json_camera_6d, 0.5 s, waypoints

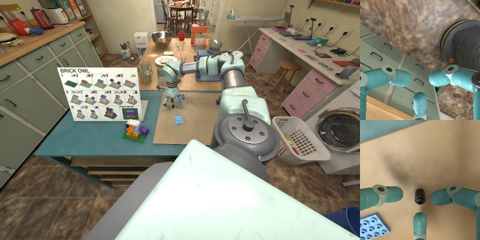R -45 -99 789, 0 64 77, 75 -51 42, 36, tips 0 -33 135, 21 12 132, -18 11 133. L -523 389 119, 0 64 77, 41 -70 59, 27, tips 0 22 133, 18 -11 133, -18 -10 133. Base. Head -54 50. Camera 1435, 0 -64 -77
{"right": {"position": [-0.045, -0.099, 0.789], "rotation": [-0.664, -0.576, 0.477, 0.748, -0.510, 0.425], "gripper": 0.036, "thumb": [0.000, -0.033, 0.135], "index": [0.021, 0.012, 0.132], "middle": [-0.018, 0.011, 0.133]}, "left": {"position": [-0.523, 0.389, 0.119], "rotation": [-0.914, -0.310, 0.262, 0.406, -0.699, 0.588], "gripper": 0.027, "thumb": [0.000, 0.022, 0.133], "index": [0.018, -0.011, 0.133], "middle": [-0.018, -0.010, 0.133]}, "base": [0.000, 0.000, 0.000], "head": [-0.941, 0.873]}

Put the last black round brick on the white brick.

{"right": {"position": [-0.045, -0.099, 0.789], "rotation": [-0.664, -0.576, 0.477, 0.748, -0.510, 0.425], "gripper": 0.018, "thumb": [0.000, -0.020, 0.133], "index": [0.013, 0.008, 0.133], "middle": [-0.013, 0.008, 0.133]}, "left": {"position": [-0.523, 0.389, 0.119], "rotation": [-0.914, -0.310, 0.263, 0.406, -0.700, 0.588], "gripper": 0.027, "thumb": [0.000, 0.022, 0.133], "index": [0.018, -0.010, 0.133], "middle": [-0.018, -0.011, 0.132]}, "base": [0.000, 0.000, 0.000], "head": [-0.941, 0.873]}
